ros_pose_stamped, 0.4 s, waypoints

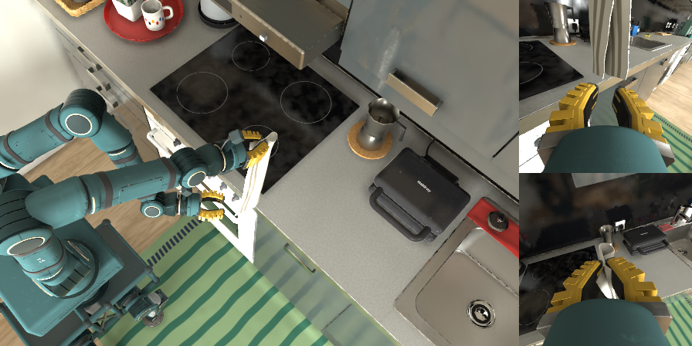R 580 -345 1283, 92 -20 -34, -21 -98 1, 1. L 490 -287 955, 71 -69 -14, -70 -71 -7, 23. Camera 170 -710 2226, 34 30 -89, 71 -71 3
right_pose: {position: {x: 0.5802, y: -0.3449, z: 1.2834}, orientation: {x: 0.815, y: -0.084, z: 0.570, w: 0.064}}
right_gripper: {position: 0.0006}
left_pose: {position: {x: 0.4897, y: -0.2867, z: 0.9553}, orientation: {x: 0.690, y: -0.306, z: 0.617, w: 0.223}}
left_gripper: {position: 0.0230}

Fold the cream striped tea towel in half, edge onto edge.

right_pose: {position: {x: 0.5792, y: -0.3454, z: 1.2837}, orientation: {x: 0.817, y: -0.084, z: 0.568, w: 0.058}}
right_gripper: {position: 0.0000}
left_pose: {position: {x: 0.5057, y: -0.2969, z: 0.9529}, orientation: {x: 0.690, y: -0.307, z: 0.616, w: 0.225}}
left_gripper: {position: 0.0213}
